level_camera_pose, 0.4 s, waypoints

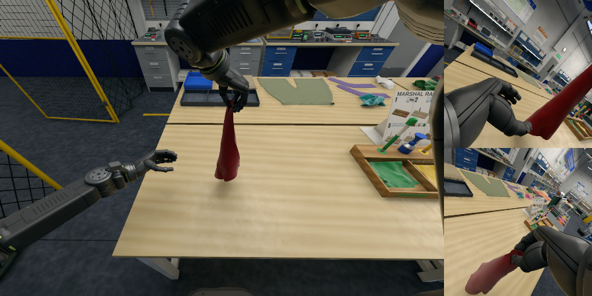R 23 231 395, -6 99 9, 92 2 39, 0, tips 13 38 102, 17 46 105, 3 47 104, -10 42 102, -23 44 92. L -170 429 359, 98 21 0, 0 0 -100, 44, tips 12 -11 104, 17 -67 105, 3 -67 105, -11 -68 102, -23 -69 91. Base. Head 0 45. Camera 637, 0 71 71, 100 0 0
R506558349494599509592502539000t500500500i500500500m500500500r500500500l500500500 L457607340598521500500500400044t500500500i500500500m500500500r500500500l500500500 B500500500 E500500

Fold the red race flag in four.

R506558349497600509594500534000t501505498i500495499
